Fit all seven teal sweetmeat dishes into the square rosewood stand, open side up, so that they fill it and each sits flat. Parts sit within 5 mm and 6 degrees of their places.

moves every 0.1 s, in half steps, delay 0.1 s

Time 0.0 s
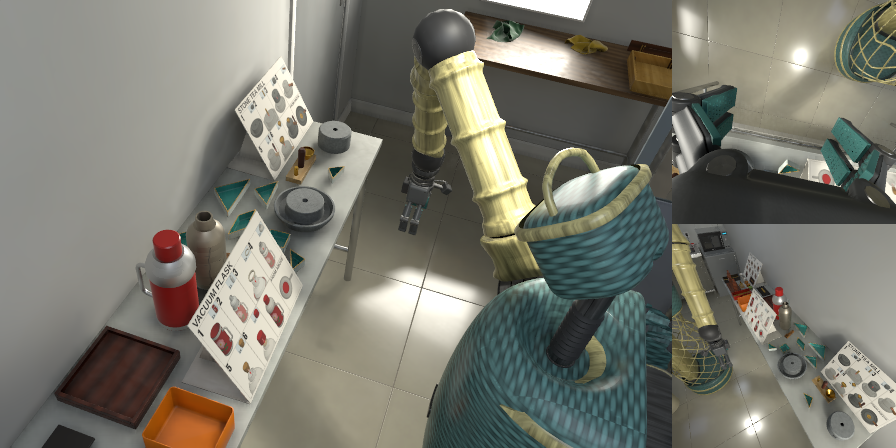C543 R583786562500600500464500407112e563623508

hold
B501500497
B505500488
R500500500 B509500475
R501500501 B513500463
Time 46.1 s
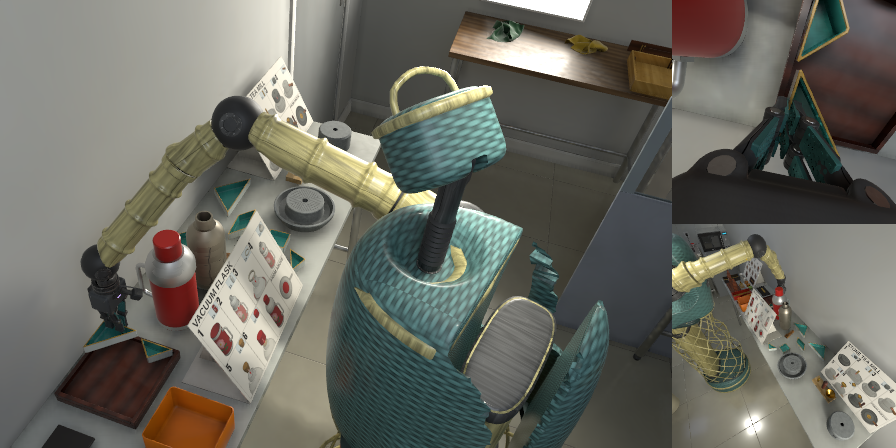C543 R385824484499600499468498405003e465681514

R501508499
R501510499
R501510499
R501510499
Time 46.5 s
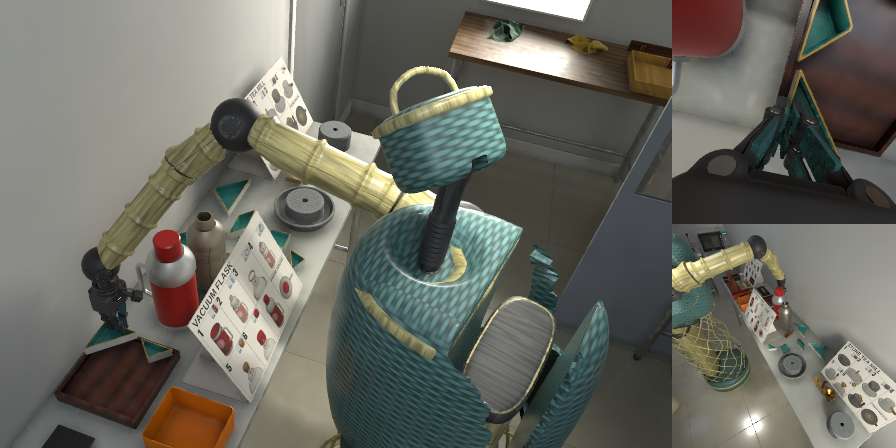C543 R385826484499600499468498405003e465683514

R501510499
R501510499
R501510499
R500510500
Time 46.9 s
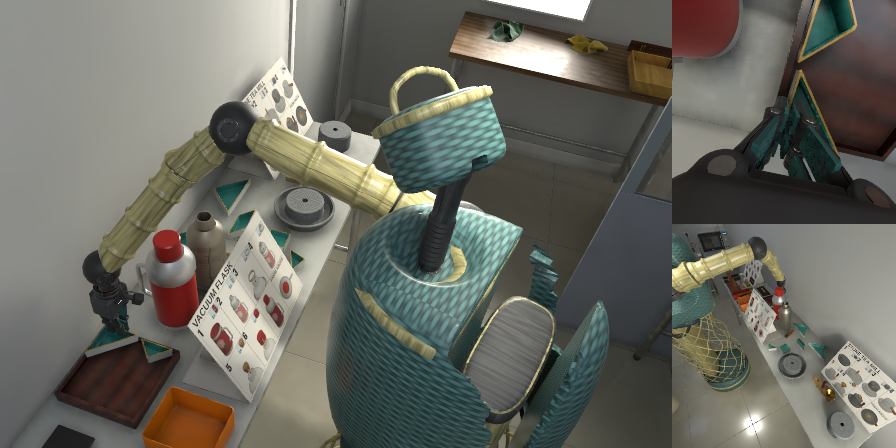C543 R385829484499600498468498405003e464684513

R499510501
R497510503
R496510504
R497510503
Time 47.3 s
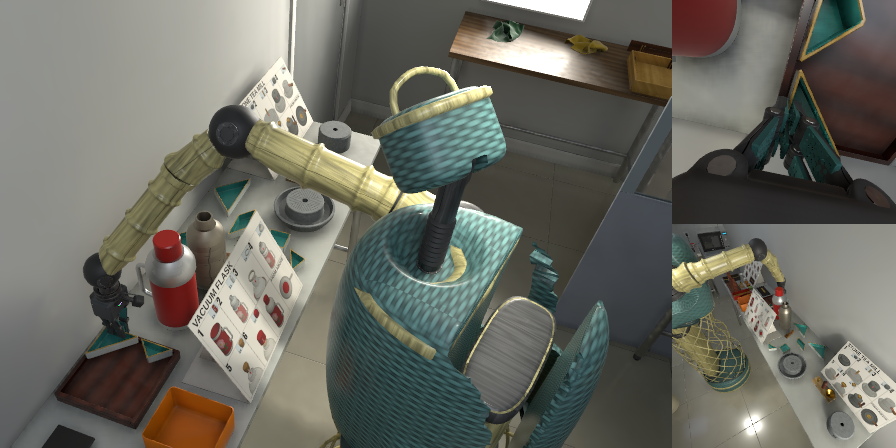C543 R384831485499600499468498405003e463686513

R500510500
R500510500
R500498500
hold
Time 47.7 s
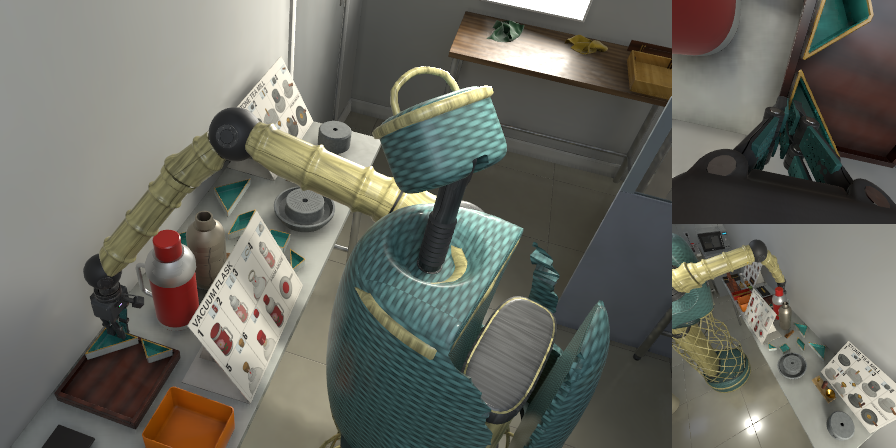C543 R384832485499600498468498405003e463687513

hold
hold
hold
hold
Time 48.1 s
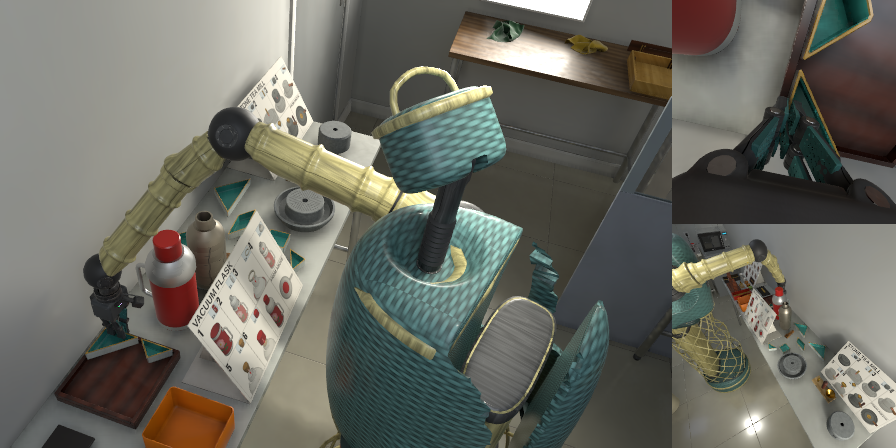C543 R384832485499600499468498405003e463687513

R500500500500500500514
R500500500500500500508
hold
hold
hold
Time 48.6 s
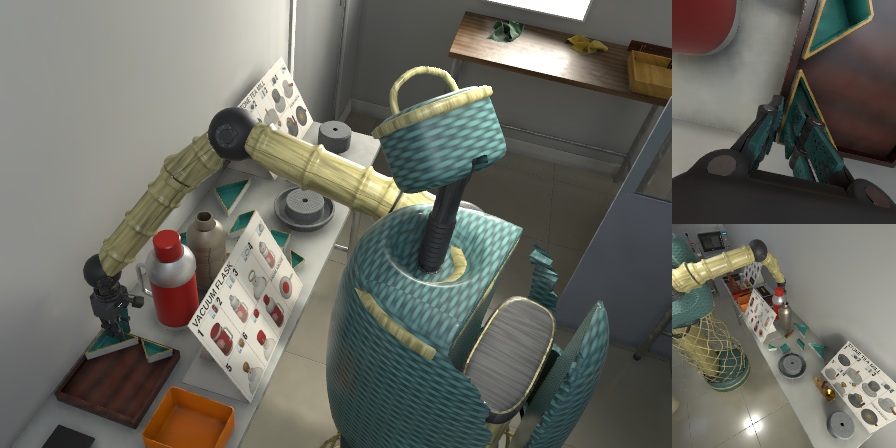C543 R384832485499600499468498405014e463687513

hold
R501492499
R501480499
R500452500
R501426501500500500504
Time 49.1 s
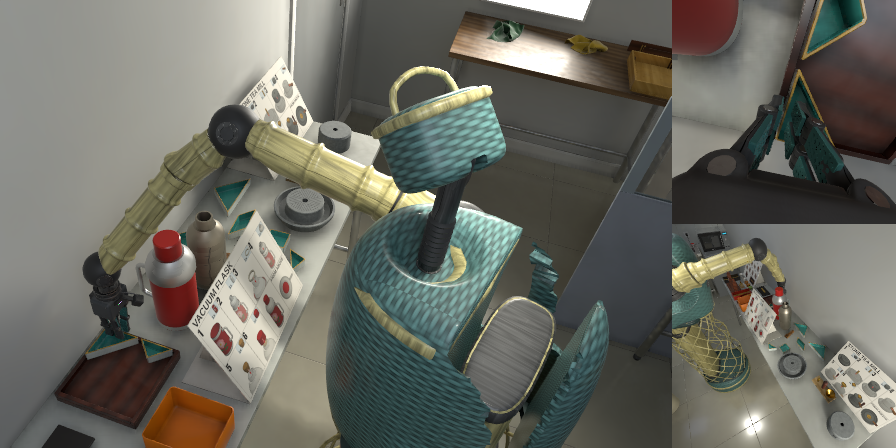C543 R384827485499600499468498405014e464683513

R500406503e523436516
R503402500e528434517
R500398500
R500396500
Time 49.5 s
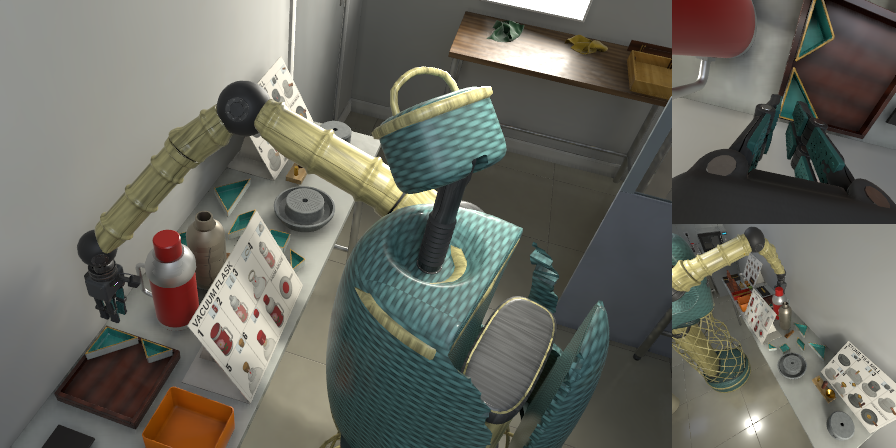C543 R385806485499600499468498405018e470668515

R502398504499498499500
R505398513499494499500e536442522
R513398536499486499500e547444540
R524400560501476499500e556448557
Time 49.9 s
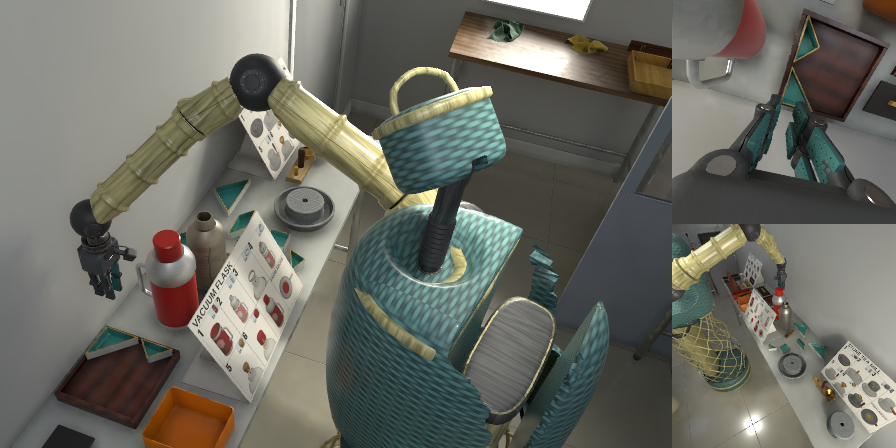C543 R386784488499600498473498404018e478654520

R531398585501468499500
R539400603499462499500
R545410611499460499500
R549428612501460499500e582480585
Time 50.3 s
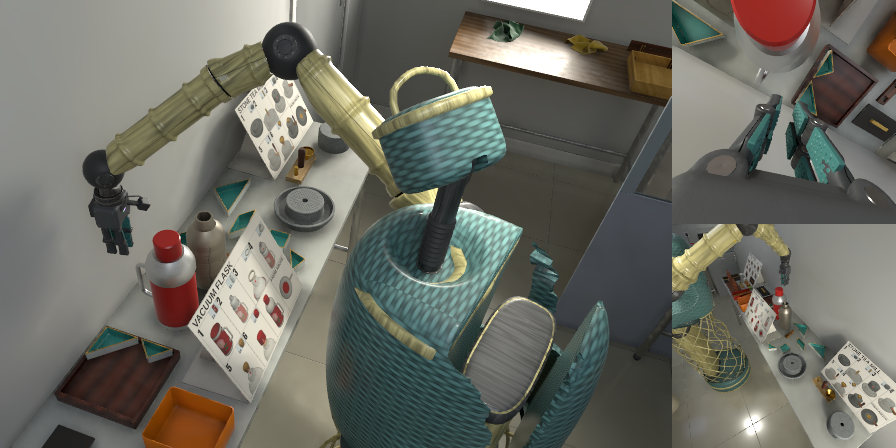C543 R394763509499600498499498400018e495644536

R548456614501460499500
R548484614501458499500
R548504614501458499500e562522575
R549514612501460499500e562530575
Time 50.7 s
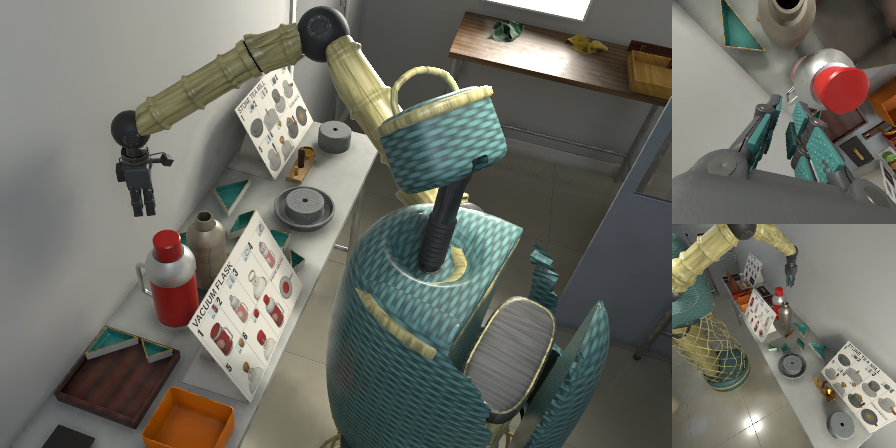C543 R405758533500600499529499404018e510645553

R552538609501460499500e557538571
R554562604500460500500e550548567
R557584604500460500500e547556564
R559598605503460500500e545564563
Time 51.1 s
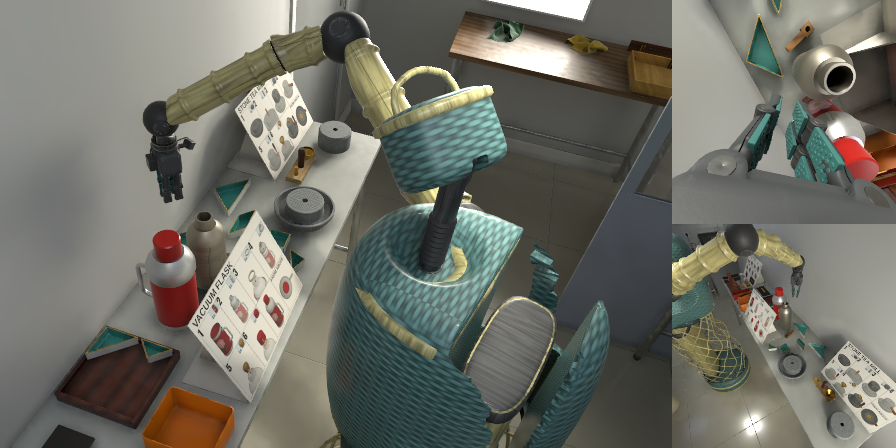C543 R417770556500600499557499418018e522656568

R563602603503460500500e547566559
R568600600500460500500e548566554
R572598596501460501500e553564551
R577600594501460501500e556566548
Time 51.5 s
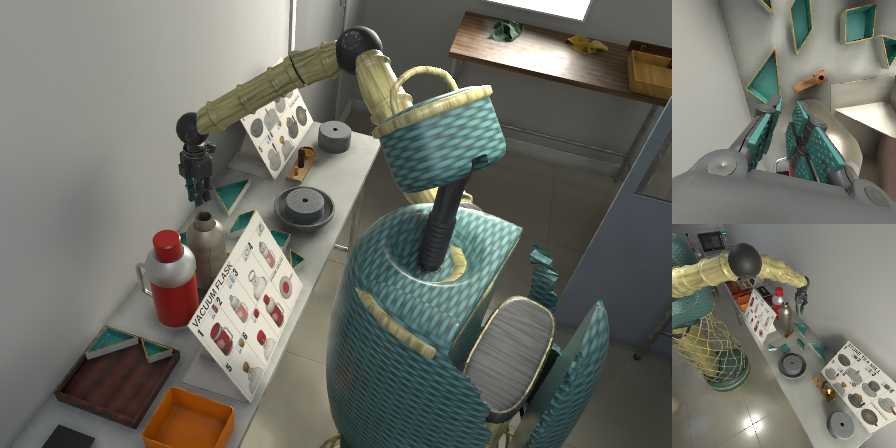C543 R431792578501600499579499438018e533670580

R578602587501462501500e557566544
R580602584501462501500e556566540
R583600575501462501500e553562534
R581598566501466501500e549560529
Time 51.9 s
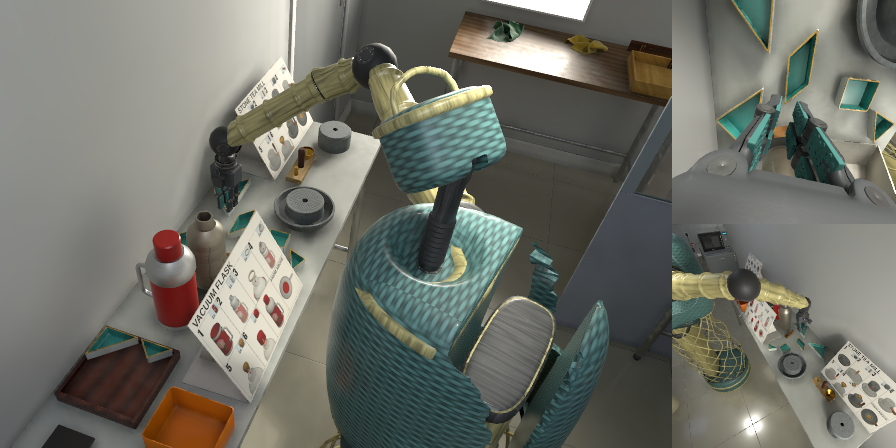C543 R449814596500600499593500464018e545685589

R563588547501476501500e535556521
R542572531501484501500
R522546515
R507522504501498499500
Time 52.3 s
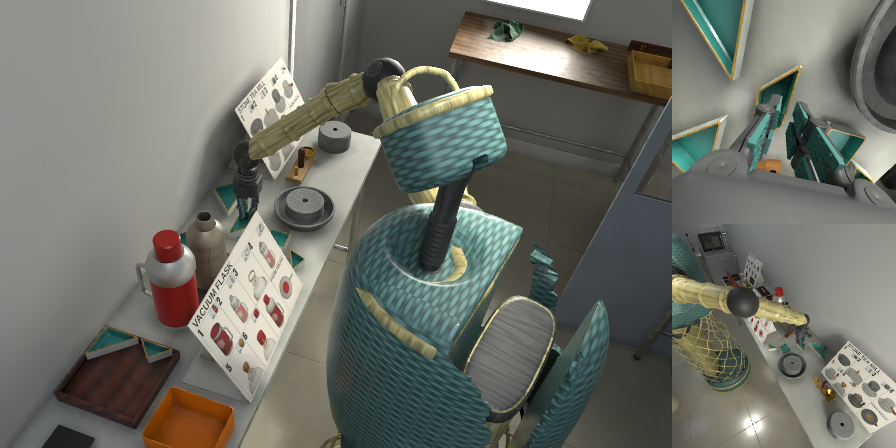C543 R459830604499600500597500476018e550694592

R501506499
hold
hold
hold
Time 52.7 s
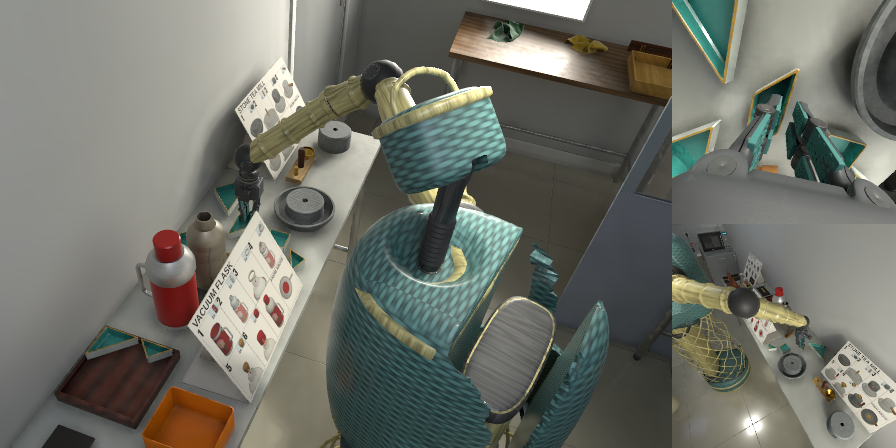C543 R460831604500600500597500476018e550695592

hold
hold
R498498496
hold
hold
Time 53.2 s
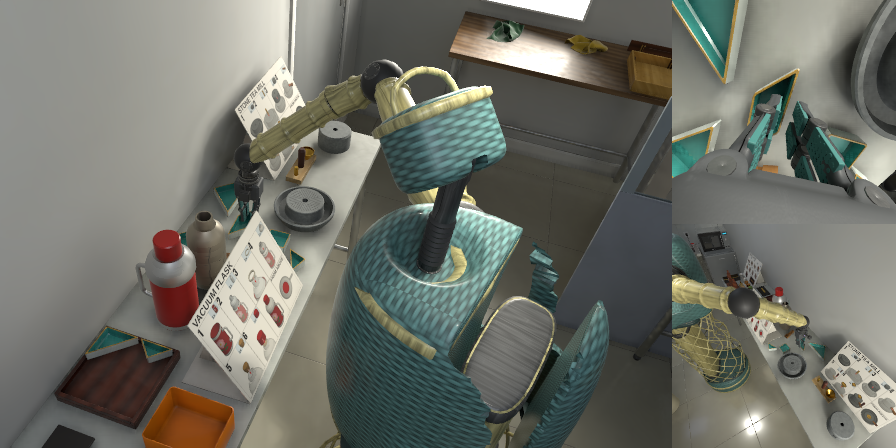C543 R459831604500600500597500476018e549694592

hold
R500506500
R501514499
R501522499
R500524500
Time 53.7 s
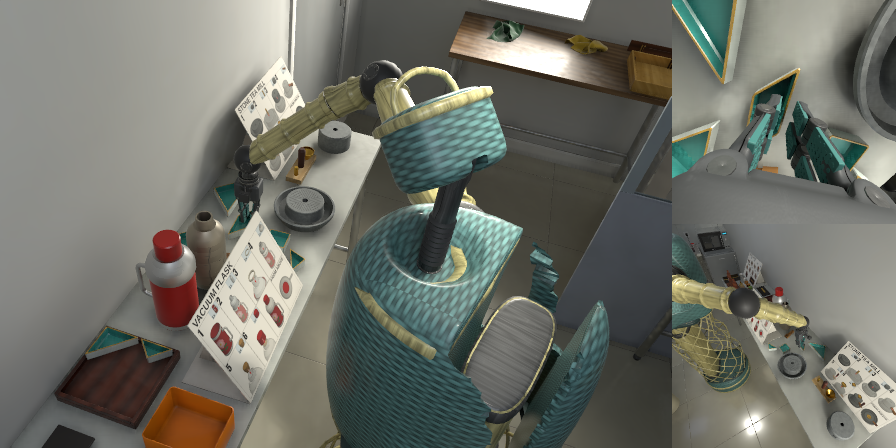C543 R459833604500600500597500476018e548696592

R501522499
R501518499
hold
hold
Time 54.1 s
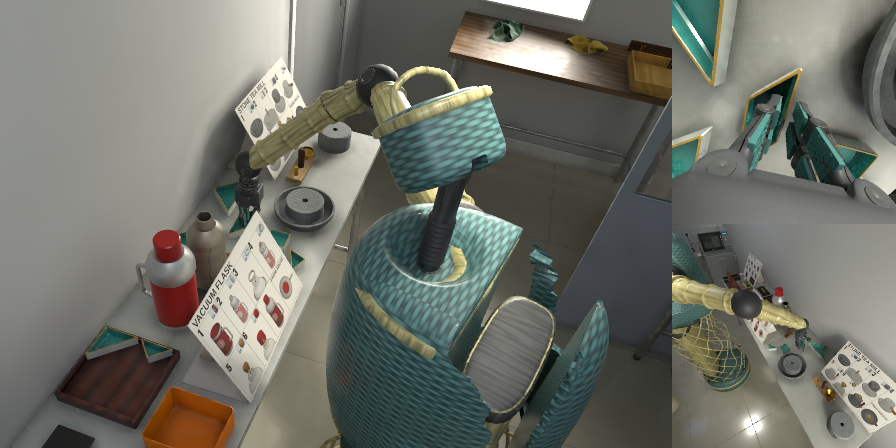C543 R460838604500600500597500476018e547698592

R501498499501500501482
R501500499
R500500500500500500500
hold
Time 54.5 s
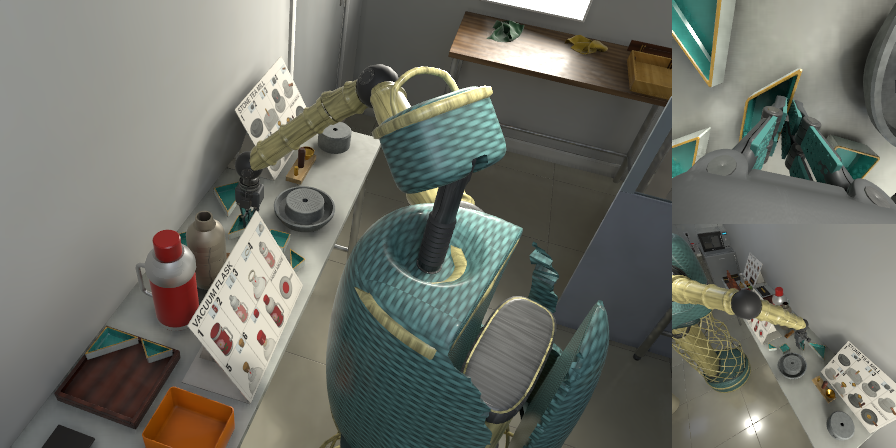C543 R460838604500600500597500476003e547698592

hold
hold
R499492499
R497480497e509496502
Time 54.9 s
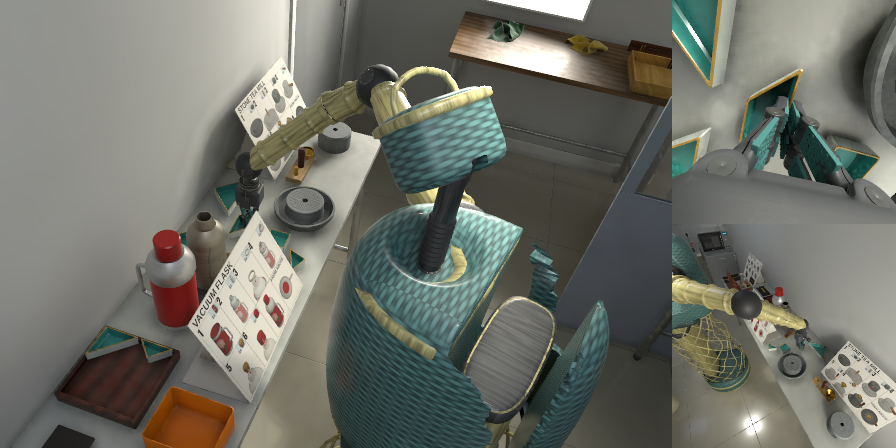C543 R460838604500600500597500476003e547698592

R485452489
R471428479
R443406462
R422398446e464450480
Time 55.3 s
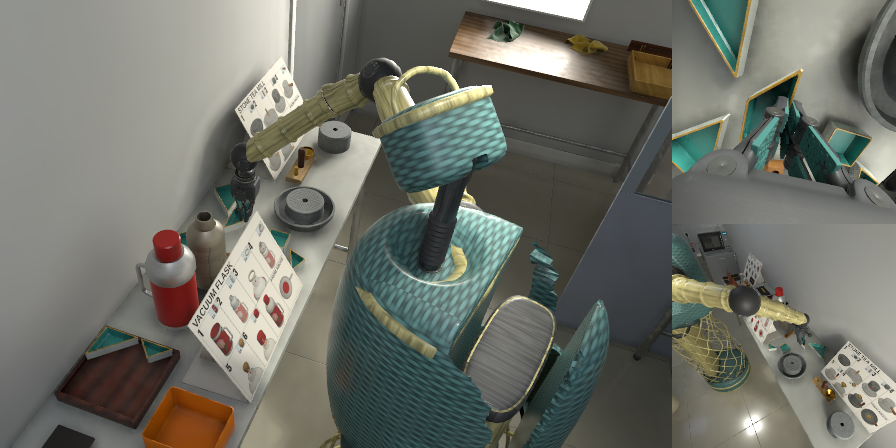C543 R453824600500600500597500476003e546690590

R409396431500502500500e453448474
R404398421e443448467
R407394412e442446463
R411396408500502500500e442446460
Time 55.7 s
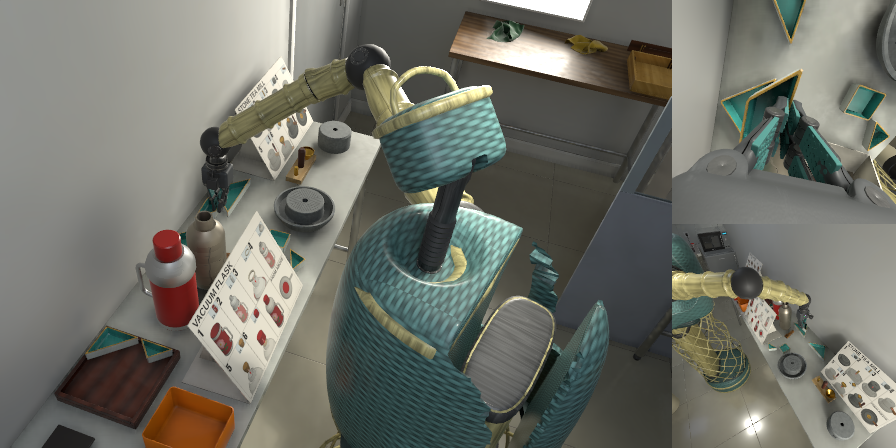C543 R433802584500600500597500476003e535679584

R415396403e444446457
R422402402500502500500e444450454
R425408399e445454453
R430422396499502501500e444460452
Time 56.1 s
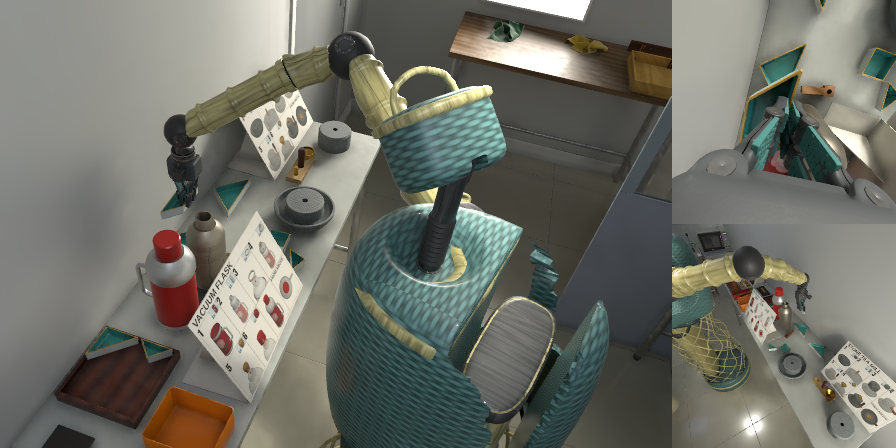C543 R416780563500600501597501474003e522667574

R436448395e441470449
R438474392500502500500e435488449
R443492391500502500500e432494447
R445498385499502501500e432494444
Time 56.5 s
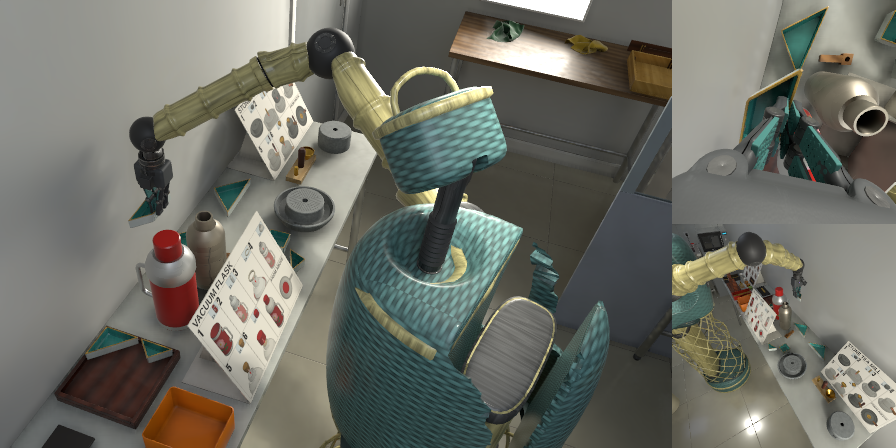C543 R402773540500600501596501472003e508663562

R454500385499502501500e438494443
R458498383e441494440
R462500381e442498439
R463508377499502501500e440502435
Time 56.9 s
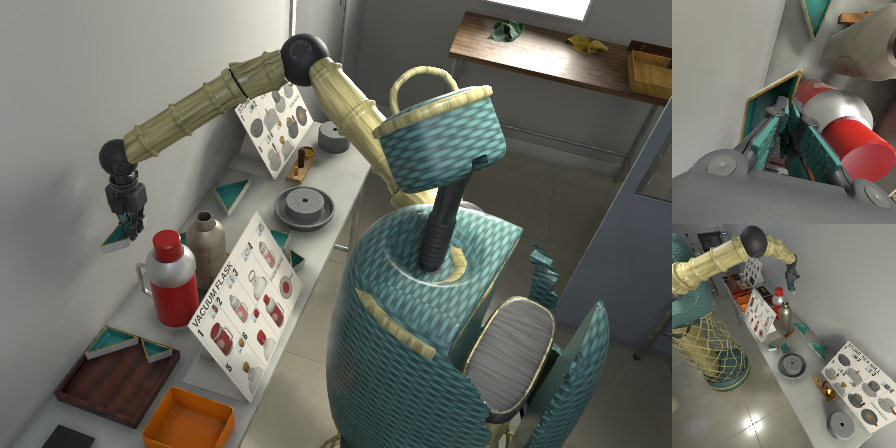C543 R392773515499600500596501472003e495662549

R467532378e438514435
R469554380501502501500e433528431
R470578378501502501500
R472594377499502501500
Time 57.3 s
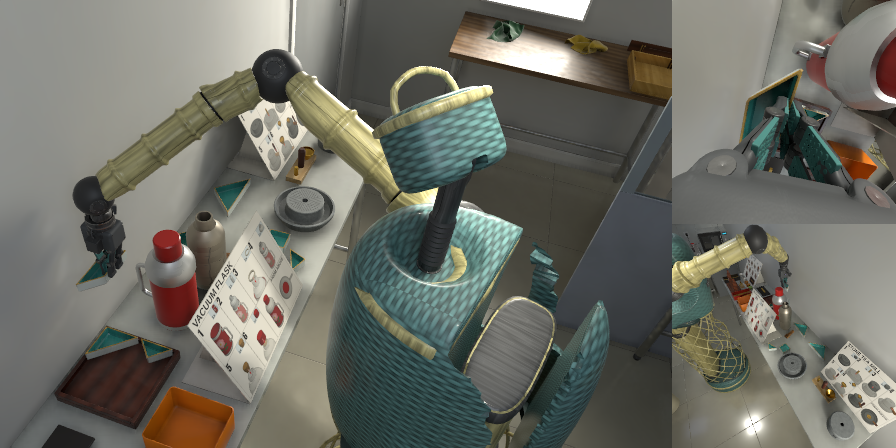C543 R385784488500600501595501470003e480668534

R474600377499502501500e433562420
R476600384e438568419
R481602399500502503500e445570423
R485598424e456570436
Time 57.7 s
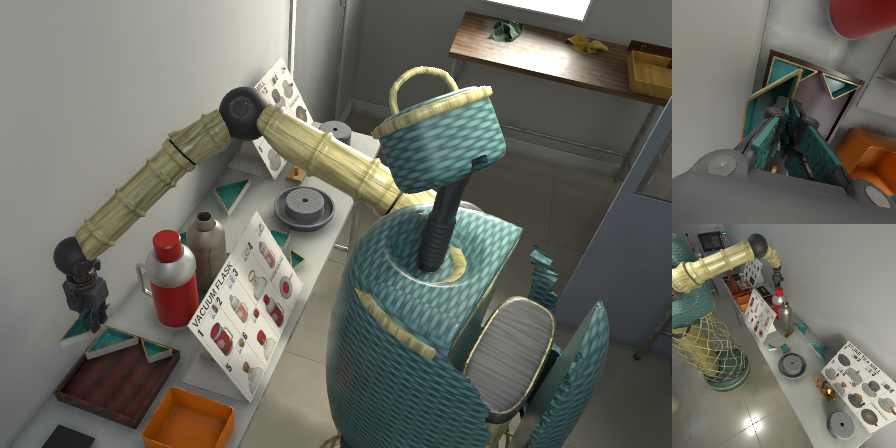C543 R380806464500600501595501468003e466682516

R492590452e471566460
R497576476
R500550494
R500524500
